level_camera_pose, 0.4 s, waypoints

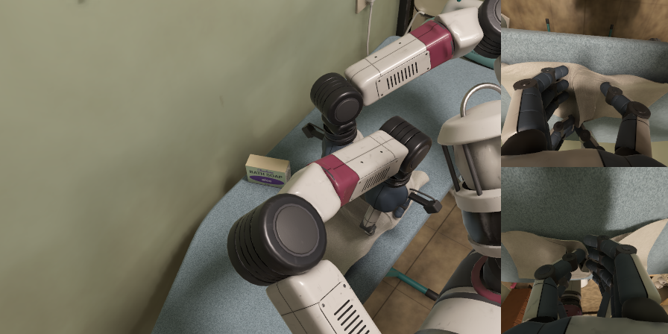R 100 865 667, 10 99 -6, 65 -2 76, 1, tips 0 -8 142, 23 8 145, 0 11 146, -23 8 145. L 157 886 602, -6 99 8, -65 2 -76, 49, tips 0 34 145, 23 -33 147, 0 -33 147, -23 -32 147. Camera 1796, -9 76 65, 99 11 0
R525716417510599494565498576001t500500500i500500500m500500500r500500500 L539721401494599508435502424049t500500500i500500500m500500500r500500500

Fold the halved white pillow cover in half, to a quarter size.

R525716417510599494565498576000t500501499m500498499 L539724401494599508435502424050
